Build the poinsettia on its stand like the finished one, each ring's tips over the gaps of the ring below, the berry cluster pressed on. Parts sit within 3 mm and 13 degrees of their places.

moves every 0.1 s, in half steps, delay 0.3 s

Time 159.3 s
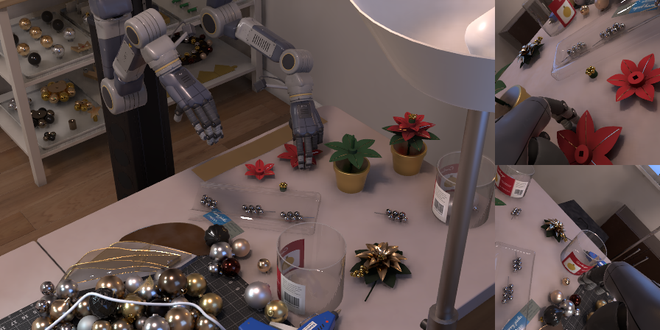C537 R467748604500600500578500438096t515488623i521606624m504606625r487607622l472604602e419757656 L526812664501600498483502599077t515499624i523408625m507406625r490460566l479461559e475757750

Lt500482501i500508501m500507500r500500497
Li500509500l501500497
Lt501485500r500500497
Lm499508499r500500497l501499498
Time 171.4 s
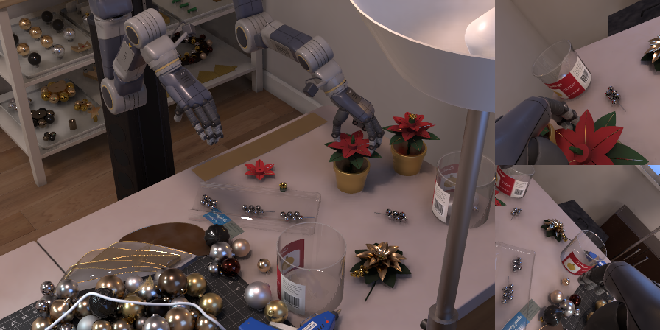C537 R467748604500600500578500438096t515488623i521606624m504606625r487607622l472604602e419757656 L557784635498600494409501541070t515494624i523409626m506409625r490457556l478458551e499751718

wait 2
Lt500494500i500504500m500503500
Lt500501500i500500501m500500501
Lt500502500i500498500m500498500
Lt500503500i500497500m500497500
L499500502t500504500i500496500m500496500
Lt500509500i500493500m500493500r500501502l500501501
Lt500509500m500496500r500503503l501502504
Lt500505500i501499500r500502506l500501503
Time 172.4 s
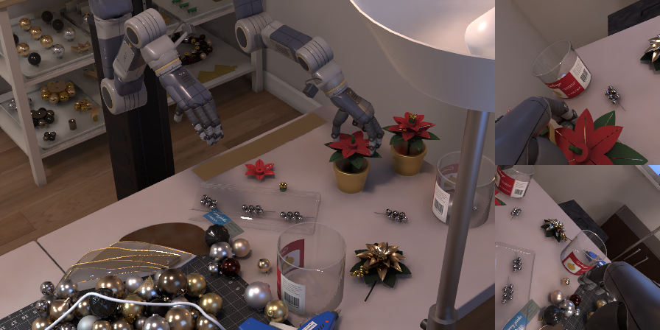C537 R467748604500600500578500438096t515488623i521606624m504606625r487607622l472604602e419757656 L557784635498600494409501541075t515497624i523406626m506407625r490457556l478458551e499751718

Lr500501504l501502505
Lr500500503l500500503
L499496502r500500502l500500503
L499492502r500500502l500500502
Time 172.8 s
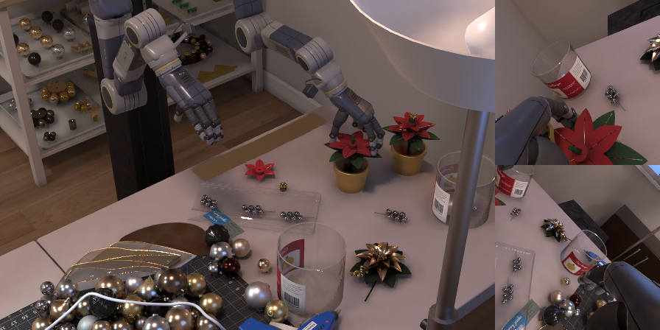C537 R467748604500600500578500438096t515488623i521606624m504606625r487607622l472604602e419757656 L557784635498600494409501541089t515506624i524401626m506402626r490460561l478459554e499751718

L499486502r500500502
L499478502r500500502
L497468503r500500502l500501501
L499460502
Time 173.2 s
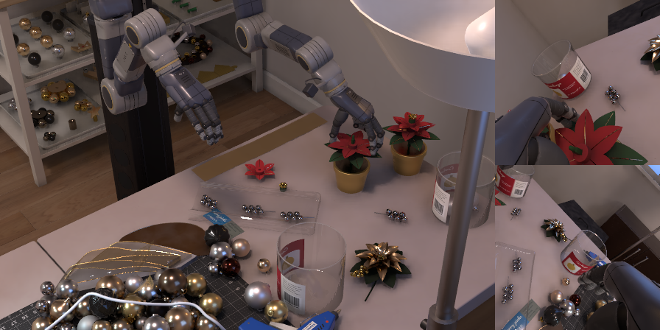C537 R467748604500600500578500438096t515488623i521606624m504606625r487607622l472604602e419757656 L557783635498600494409501541089t515505624i524402626m506402626r490460564l478460558e499751718

L499456502
L499458502
L499464502
L500474500
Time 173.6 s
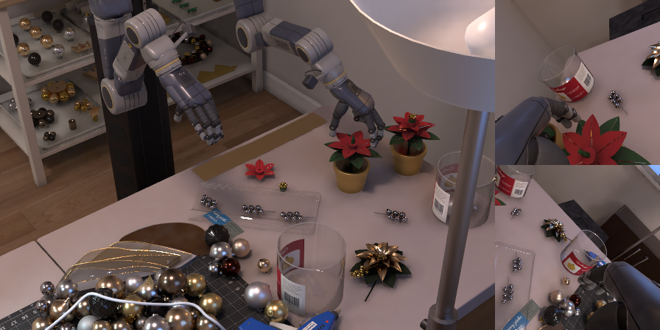C537 R467748604500600500578500438096t515488623i521606624m504606625r487607622l472604602e419757656 L557776635498600494409501540089t515505624i524402626m506402626r490460566l478461559e500750716

L502482501
hold
hold
hold
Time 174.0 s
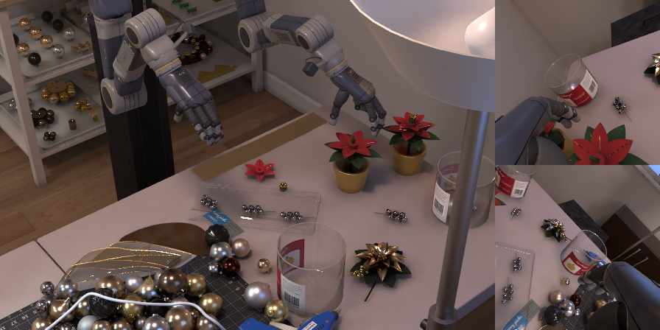C537 R467748604500600500578500438096t515488623i521606624m504606625r487607622l472604602e419757656 L557769634498600494409501541089t515505624i524402626m506402626r490460566l478461559e502749714

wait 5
Ri501500500r500492501l500499501
Ri502500500m501500500r500462496l502480507
Rm502500500r502438471l505448498
Rr502448450l507438471
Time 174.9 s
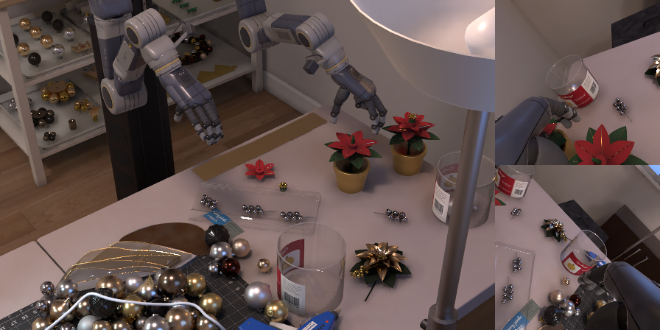C537 R467748604500600500578500438096t515488623i521606624m504606625r487605622l472604602e419757656 L557769635498600494409501541089t515505624i524402626m506402626r490460566l478461559e502749714

Ri501500500r503476452l505461452
Rr501496474l502488464
Rl500501484
Rr500500498
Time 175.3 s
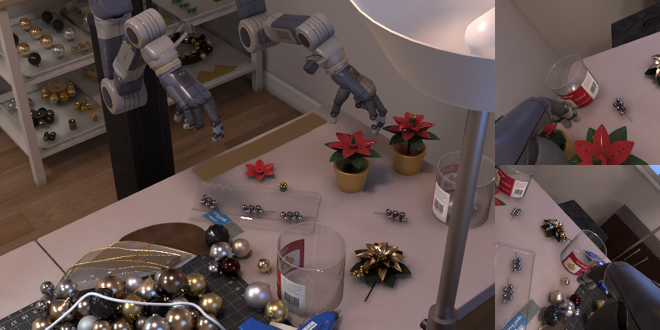C537 R467748604500600500578500438096t515488623i523605624m506606625r490540571l479538569e419757656 L557769635498600494409501541089t515505624i524402626m506402626r490460566l478461559e502749714

R500500503r500500499l500501497 L499498504
R502502507500498500500l500500498 L498498506
R505504510500496500500 L496498510
R507508514500496500500 L495496514
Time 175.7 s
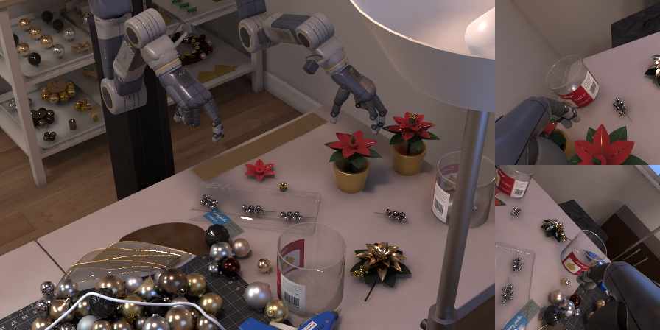C537 R467748604500600500578500438096t515488623i524605624m506606625r490540567l478539561e419757657 L557769635498600494409501541089t515505624i524402626m506402626r490460566l478461559e502749714

R510512519500494500500t500501500m500499500 L496494520
R513516522500492500500 L495494524
R516518524498490499500t500501501i500499501m500498500 L491494529498504499500
R519522530498488499500 L491494532497510497500
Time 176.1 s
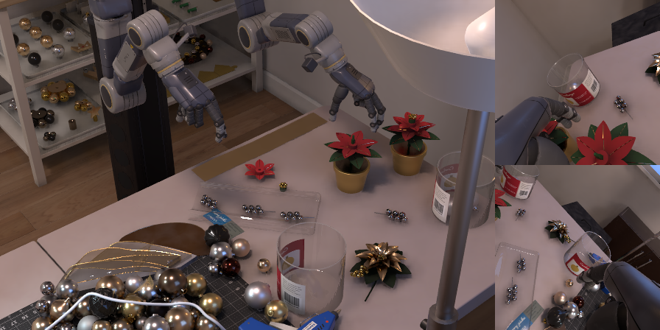C537 R469750607499600500580501440096t515488623i524605624m506606625r490540566l478539560e417757659 L556768637498600494409501541089t515505624i524402626m506402626r490460566l478461559e501750716

R519526533500488500500t500502501i500498501 L491496535495516496500
R522528535500486500500 L490496539495520493500
R525530535500484500500t500504501m500499500 L490498542495520493500
R524534537500484500500t500508502i500497501m500496500r500500498l501500499 L490500542494522495500
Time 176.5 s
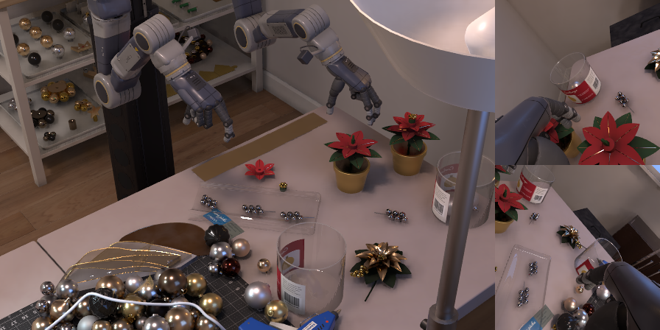C537 R473755613500600500585500448096t515489623i524603625m506604625r490540566l478539560e412757665 L554767644500600492412504547089t515505624i524402626m506402626r490460566l478461559e497753722

R524538537500484497500t500502500i500499500m500499500r500500499l501500500 L491500543492524493500
R525538538500484497500t500505501i500497501m500497500r500500499l501500499 L493502544492524493500
R527540539500484500500t500498499i500501499m500499500r500500501l500500501 L493506547494524492500
R527540539500482500500t500504501i500501500m500496500r500501500l500500499 L493508547494526492500
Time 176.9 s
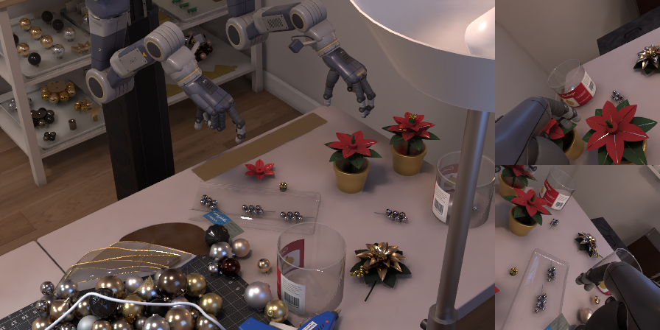C537 R479763620500600500591500458091t515496625i524601626m506602625r490540565l479539559e407756670 L553767653503599487421511561089t515505624i524402626m506402626r490460566l478461559e491756732

R525540538500482497500t500498499i500502499m500498500r500500501l500500501 L496512547492526493500
R525542538500482497500i500500499 L497516548492526493500
R526544537500482500500t500499499i500499499m501499500 L496520547494526492500
R528542535500482500500t500503500i500501500m500497500 L496520544494526492500
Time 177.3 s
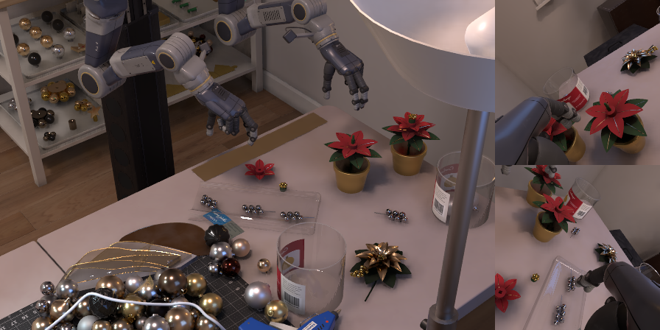C537 R485772629500600500596500471087t515497625i523600626m506599625r490540566l479539559e402755673 L552769663506598481435518574089t515505624i524402626m506402626r490460566l478461559e483757741

R526540534498484499500t500510501i500498501m500494500r500500498l500500498 L497520543492524493500
R523540531498484499500t500503500i500498500m500499500r500500499l500500499 L497520540492524493500
R520540531501484498500t500506501i500495500m500498500r500500499l500500499 L497520537494524492500
R520538528501486498500t500496499i500498499m500501500r500500501l500500501 L497522534495522493500
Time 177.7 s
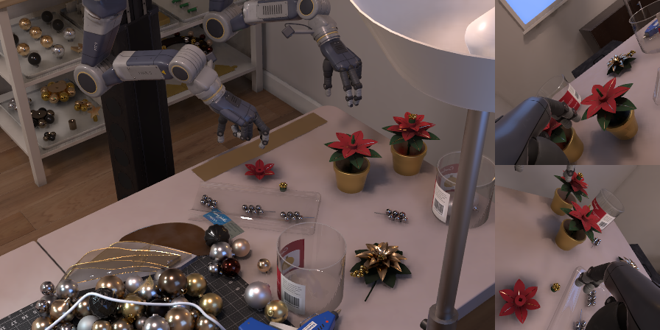C537 R491781636500600500599500484083t515499625i523600626m506596625r490540566l479539559e400754673 L551774672507596474452526584089t515505624i524402626m506402626r490460566l478461559e475757746

R520538526498486499500t500497499 L496522531495520493500
R517536523498488499500 L496522526494518495500
R516532522501492498500t500499500i500499500m500499500 L499522523494516495500
R513526519501496498500 L498520520497516495500
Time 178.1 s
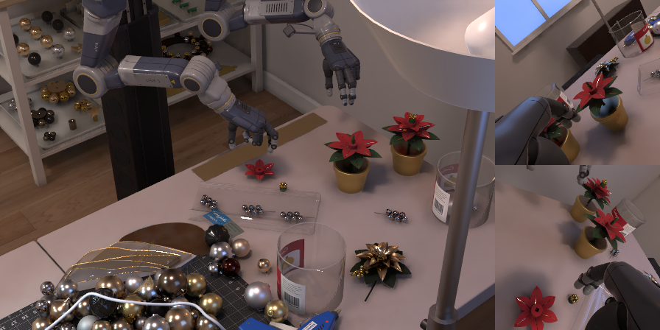C537 R496791643500600500600500496080t515500624i523595625m506595625r490540566l478539559e400755672 L551778680507595469468532589089t515505624i524402626m506402626r490460566l478461559e472757746

R511522515t500501500 L498518517498514496500
R509520511 L498514514497510497500
R506514508 L499510510497508497500
R502508507 L498506506
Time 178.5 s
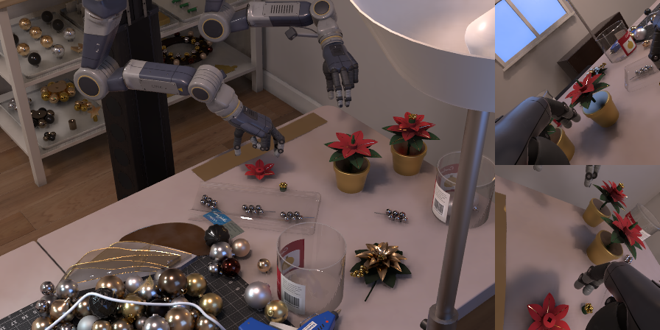C537 R499797647501600500600499500080t515499624i523594625m506594625r490540566l478539559e401755671 L551783684507593465480536591089t515505624i524402626m506402626r490460566l478461559e473757745

R500504506 L497504503500502500500
hold
L499498502
hold
